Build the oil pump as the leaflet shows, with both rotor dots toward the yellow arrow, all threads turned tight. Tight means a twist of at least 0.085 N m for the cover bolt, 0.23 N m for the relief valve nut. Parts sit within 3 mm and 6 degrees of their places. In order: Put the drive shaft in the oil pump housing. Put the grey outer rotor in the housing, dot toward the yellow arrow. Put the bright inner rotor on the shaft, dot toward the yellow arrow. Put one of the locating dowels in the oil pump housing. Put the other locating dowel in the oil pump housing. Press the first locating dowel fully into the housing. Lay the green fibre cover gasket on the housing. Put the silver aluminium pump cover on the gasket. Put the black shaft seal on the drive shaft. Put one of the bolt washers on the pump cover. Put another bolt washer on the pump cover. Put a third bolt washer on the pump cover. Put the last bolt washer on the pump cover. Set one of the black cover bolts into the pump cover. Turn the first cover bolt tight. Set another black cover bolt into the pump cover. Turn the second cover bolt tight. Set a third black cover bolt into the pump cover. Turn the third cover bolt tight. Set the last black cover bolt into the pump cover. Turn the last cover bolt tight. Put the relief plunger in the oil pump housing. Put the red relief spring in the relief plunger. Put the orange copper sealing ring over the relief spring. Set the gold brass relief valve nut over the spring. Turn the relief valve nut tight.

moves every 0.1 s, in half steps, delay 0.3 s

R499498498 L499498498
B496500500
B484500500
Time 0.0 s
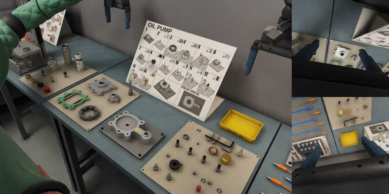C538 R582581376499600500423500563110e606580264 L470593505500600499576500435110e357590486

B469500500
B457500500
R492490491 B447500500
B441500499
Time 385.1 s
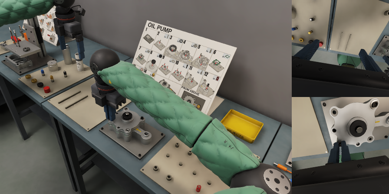C538 R473637397501600500572499431008e558605310 L428607458499600499576500435110e308585446

R499496496502582501500
R499496496502584501500
R499496496500568500500
hold
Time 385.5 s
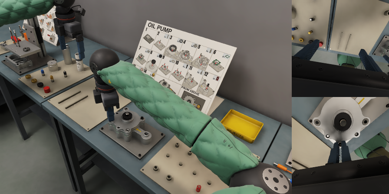C538 R472637397502600499520499402008e558605310 L428607458499600499576500435110e308585446

R499496498500510500500
hold
hold
hold
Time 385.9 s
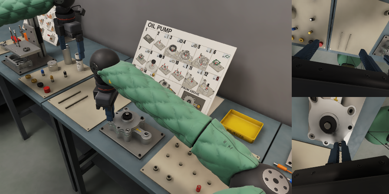C538 R472637397501600499483499402008e558606310 L428606458499600499576500435110e308585446

R501498498500500500508
hold
hold
hold
hold
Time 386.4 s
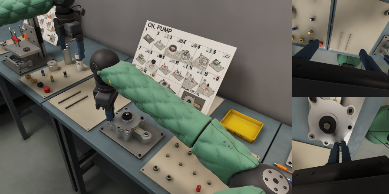C538 R472637397502600499482500402016e558606311 L428606458499600499576500435110e308585446

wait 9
R499496496500486500500
R499496496500462500500
R501496498500442500500
R501498498500436500500
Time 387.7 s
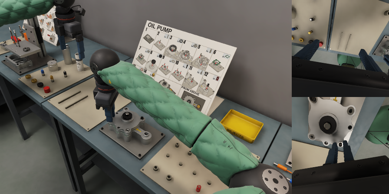C538 R472637397501600499485499401016e558606311 L428606458499600499576500435110e308585446

R501498498500434500500
R499498498500434500500
R501496498500434500500
R501496498502434501500
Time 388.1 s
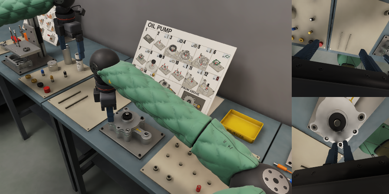C538 R472637397502600500528499404016e558605310 L428606458499600499576500435110e308585446

R501496496501436502500
R499498496500436500500
R499498498500436500500
R498498499500436500500
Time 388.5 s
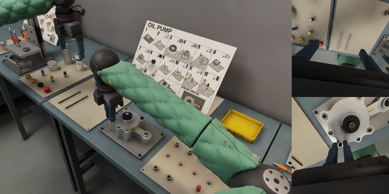C538 R473637397501600501568500427016e559605310 L428606458499600499576500435110e308585446

R501496498500436500500
R501496498500434500500
R501496498500436500500
R501498498500436500500
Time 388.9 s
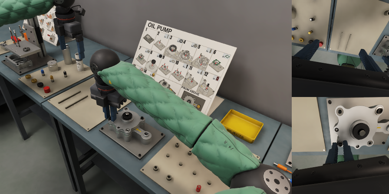C538 R473637398501600501594499465016e559605310 L428606458499600499576500435110e308585446

R499498496500436500500
R499498496500434500500
R501496498500434500500
R501496498499436502500
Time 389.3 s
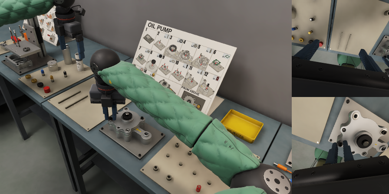C538 R473637398501600501599499510016e559605310 L428606458499600499576500435110e308585446

R501498498499436502500
R501498498500436500500
R501498498500436500500
R499496496500434500500
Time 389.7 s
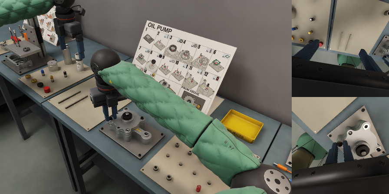C538 R472637399500600501584500555016e559605310 L428606458499600499576500435110e308585446

R499496496500436500500
R499496498500436500500
R501498498500436500500
R501498498500450500500
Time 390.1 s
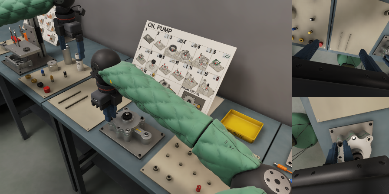C538 R472637399500600500551500586016e559605310 L428606458499600499576500435110e308585446

R501498498500474500500
R499496498
hold
hold
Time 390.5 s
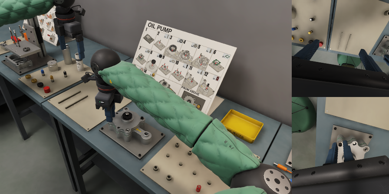C538 R471637399500600500519500598016e559605310 L428606458499600499576500435110e308585446

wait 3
R501498498502498501497
R501498498502498501497
R501498496500500500500
R501496496500502500497
hold
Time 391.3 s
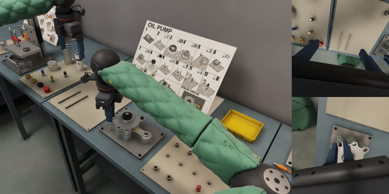C538 R471637399499600500518500598014e559605310 L428606458499600499576500435110e308585446

R499498498500500500497
R499498498
hold
hold
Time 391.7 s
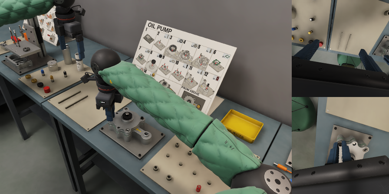C538 R471637399499600500518500598008e559605310 L428606458499600499576500435110e308585446

hold
hold
hold
R501496498
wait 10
R501496498500518500500
R501496498500550500500
R501498496502574501500
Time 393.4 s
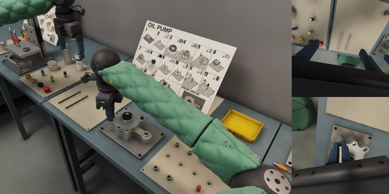C538 R471637399499600500518500598008e559605310 L428606458499600499576500435110e308585446

R501498496502582501500
R501498498500584500500
R499498498500582500500
R499498498501586498500
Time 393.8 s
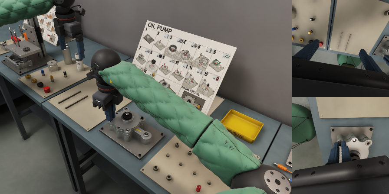C538 R472637399499600501559500581008e559606310 L428606458499600499576500435110e308585446

R501498498501586498500
R501498498500582500500
R501498498502584501500
R501496498500582500500
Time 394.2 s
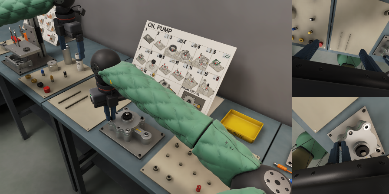C538 R472637398500600501594499534008e559606310 L428606458499600499576500435110e308585446

R501496498500584500500
R499496498501582498500
R499496498502582499500
R499496498502582501500
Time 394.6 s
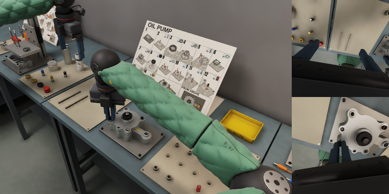C538 R473637398500600500597500474008e559606310 L428606458499600499576500435110e308585446

R501496498500584500500
R501496496500582500500
R501498498500584500500
R501498496500584500500
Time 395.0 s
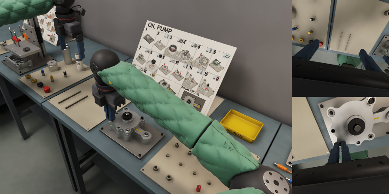C538 R473637397501600500566500425008e558606310 L428606458499600499576500435110e308585446

R501498498500582500500
R499496498501584498500
R499496496501566498500
R499496496500534500500
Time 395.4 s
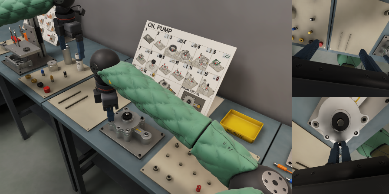C538 R472637397501600500512500401008e558607310 L428606458499600499576500435110e308585446

hold
hold
hold
R501496498500500500508
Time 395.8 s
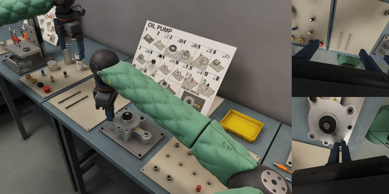C538 R472637397501600499481500402008e558607311 L428607458499600499576500435110e308585446

hold
hold
hold
hold
R499498496
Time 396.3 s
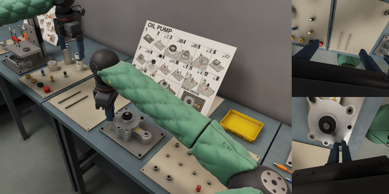C538 R472637397501600499481500402016e558607311 L428606458499600499576500435110e308585446

hold
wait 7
R501498498500486500500
R501498498500462500500
R501496498500442500500
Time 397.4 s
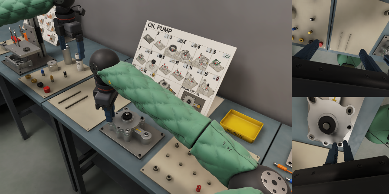C538 R472637397501600499481500402016e558607311 L428606458499600499576500435110e308585446

R501496498500434500500
R501496498500434500500
R501498498500436500500
R501498498500436500500
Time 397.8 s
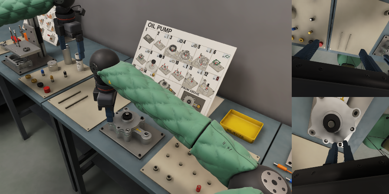C538 R472637397502600499510499400016e558607311 L428606458499600499576500435110e308585446

R499498498500436500500
R499496498500436500500
R501496498499436502500
R501498498499434502500
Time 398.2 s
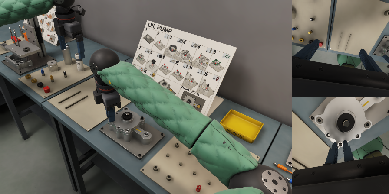C538 R473637397502600500554499416016e558607311 L428606458499600499576500435110e308585446

R501498496502434501500
R501498498502436501500
R501496498500436500500
R499496498500436500500
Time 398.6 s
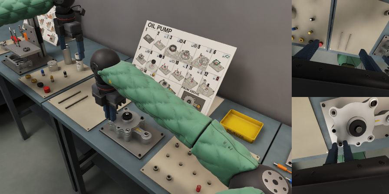C538 R473637398501600500586499449016e558607310 L428606458499600499576500435110e308585446

R499496498500436500500
R501498498500436500500
R501498498500436500500
R501498496500434500500
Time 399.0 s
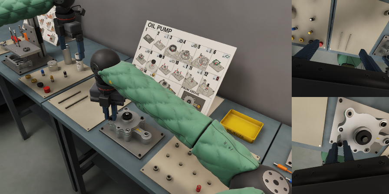C538 R473637398501600501600499493016e559606310 L428606458499600499576500435110e308585446

R499496496500434500500
R499496498500436500500
R501498498499436502500
R501498496499436502500
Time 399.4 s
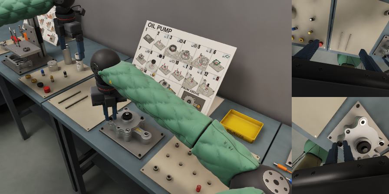C538 R472637399500600501592499538016e559606310 L428606458499600499576500435110e308585446

R501498496500436500500
R499496498500436500500
R499496498500436500500
R501498498500436500500
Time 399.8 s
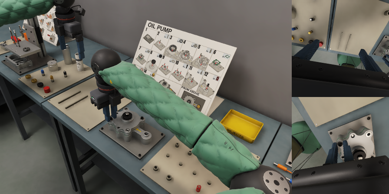C538 R472637399499600500565500576016e559606310 L428606458499600499576500435110e308585446

R501498498500450500500
R501498498500474500500
hold
hold
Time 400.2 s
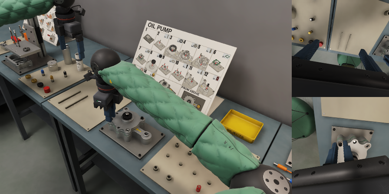C538 R472637399500600500525500597016e558606310 L428606458499600499576500435110e308585446

R499496496
hold
hold
hold
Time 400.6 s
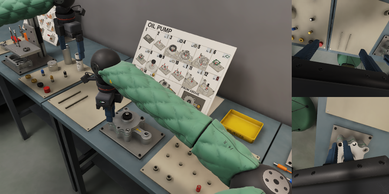C538 R471637399500600500519500598016e558606310 L428606458499600499576500435110e308585446

R501498498502500501497
R501498498502500501497
hold
R499496498500500500497
hold
R499498498500500500497
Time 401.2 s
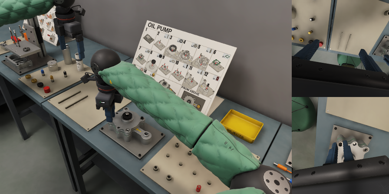C538 R471637399499600500519500598013e559606310 L428606458499600499576500435110e308585446

R501498498
hold
hold
hold
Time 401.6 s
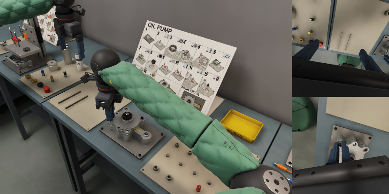C538 R471637399499600500519500598008e559606310 L428606458499600499576500435110e308585446

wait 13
R501498496500518500500
R499496498500550500500
R499496498500574500500
R499496498500582500500
R501496498500584500500
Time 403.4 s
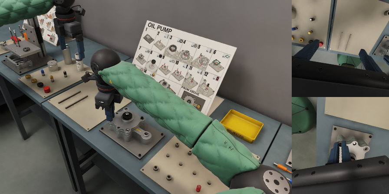C538 R471637399499600500534500594008e559606310 L428607458499600499576500435110e308585446

R501496496500584500500
R501496496500584500500
R501496498500582500500
R501496498500584500500
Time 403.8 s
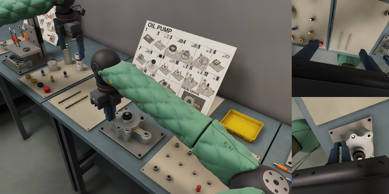C538 R472637399500600500581500559008e559606310 L428606458499600499576500435110e308585446

R499496498501574498500
R501496498501552498500
R501496498502534501500
R499496498502528501500
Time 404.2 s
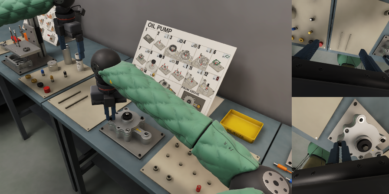C538 R473637398500600500600500506009e558607310 L428606458499600499576500435110e308585446

R499498496500528500500
R499498496500528500500
R499498498500528500500
R501498498500526500500
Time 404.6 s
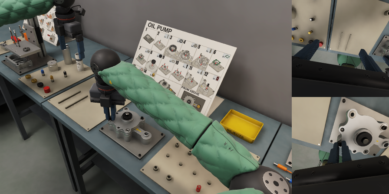C538 R473637398501600501599500483009e558607310 L428606458499600499576500435110e308585446

R501498498500526500500
R501498498500540500500
R501498496500562500500
R499498496500578500500
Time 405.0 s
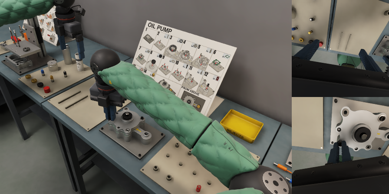C538 R473637398501600501594500465009e558607310 L428606458499600499576500435110e308585446

R499496496500582500500
R501496498500584500500
R501496498500584500500
R501496498501572498500
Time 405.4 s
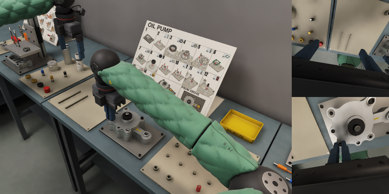C538 R473637397501600500565500424008e558607310 L428606458499600499576500435110e308585446

R501498498501550498500
R501498498500534500500
R499498498500528500500
R499498498502528501500
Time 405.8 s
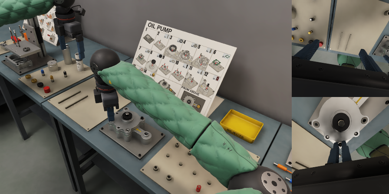C538 R473637397502600500521499402009e558608311 L428606458499600499576500435110e308585446

R499498498502528501500
R501496498500528500500
R501496496500526500500
R501496496500526500500
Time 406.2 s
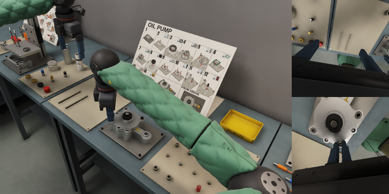C538 R472637397501600500500500400008e558608310 L428606458499600499576500435110e308585446

R501496498500522500500
hold
hold
hold
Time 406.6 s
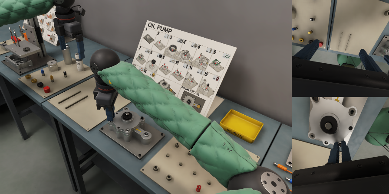C538 R472637397502600499482500402008e558608311 L428606458499600499576500435110e308585446

R501498498500500500508
hold
hold
hold
hold
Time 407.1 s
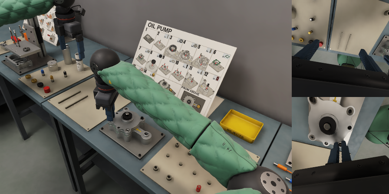C538 R472637397502600499481499402016e558608311 L428606458499600499576500435110e308585446

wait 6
R499496496500486500500
R499496498500462500500
R499496498500442500500
R499498498500436500500
R499498496500436500500
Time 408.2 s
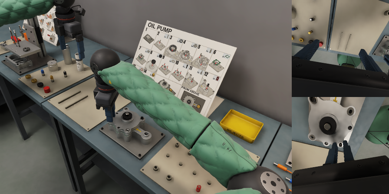C538 R472637397502600499488499401016e558608311 L428606458499600499576500435110e308585446

R501496498500436500500
R501496498502434501500
R499496498502434501500
R499498496500436500500
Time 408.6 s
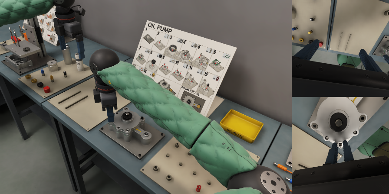C538 R472637397502600499532499405016e558607311 L428606458499600499576500435110e308585446

R501498498500436500500
R501498498500436500500
R501496498500436500500
R499496496500436500500
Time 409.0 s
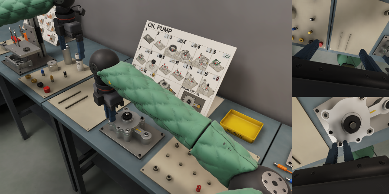C538 R473637397502600501572499430016e558607310 L428606458499600499576500435110e308585446

R499498498500436500500
R501498498500436500500
R501496498500436500500
R501496496499436502500
